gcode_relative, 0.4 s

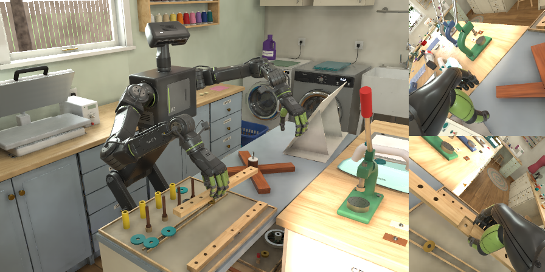R 561 -412 111, 0 0 -100, 100 1 0, 25, tips 17 28 124, 21 69 125, 3 67 125, -12 66 122, -28 65 110. L 601 91 155, 0 0 -100, -94 35 0, 65, tips 15 -7 125, 21 -86 125, 4 -86 126, -12 -87 122, -27 -89 109. Base. Camera 1088 -1209 663, -54 76 -36, 82 57 -2

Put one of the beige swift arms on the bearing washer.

T1 G91 G1 X-17.9 Y55.2 Z12.4 A0.1 B0.0 C2.5 S10.9
T1 M100 (thumb) -1.2 -1.0 0.0
T2 G91 G1 X0.0 Y0.0 Z0.0 A0.0 B0.0 C0.0 S64.9
